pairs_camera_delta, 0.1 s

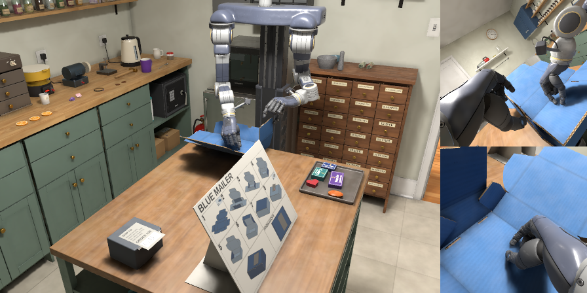R 87 -3 1762, 36 87 35, -26 45 -85, 3, tips 15 34 124, 16 60 125, 7 44 74, -10 40 66, -21 39 59. L 220 -126 1701, -54 84 6, 67 39 63, 38, tips 15 -8 124, 15 -79 125, 6 -43 74, -10 -40 66, -21 -39 59. Base. Camera 1685, -2 -89 -45

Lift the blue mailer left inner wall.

R: position x=+2 y=+16 z=+13 rotation rx=+1.9 ry=-0.2 rz=+0.0 grip=+9 thumb thumb_x=-1 thumb_y=-3 thumb_z=+1 index index_x=-3 index_y=+13 index_z=+2 middle middle_x=+0 middle_y=+0 middle_z=-1 ring ring_x=+0 ring_y=+0 ring_z=-1 little little_x=+0 little_y=+0 little_z=+0 | L: position x=-29 y=-6 z=+12 rotation rx=+0.0 ry=-0.1 rz=+0.1 grip=-6 thumb thumb_x=+2 thumb_y=-7 thumb_z=+0 index index_x=+0 index_y=+0 index_z=+0 middle middle_x=+0 middle_y=+0 middle_z=+0 ring ring_x=+0 ring_y=+0 ring_z=+0 little little_x=+0 little_y=+0 little_z=+0 | base forward=+0 left=+0 turn_left=+0.0
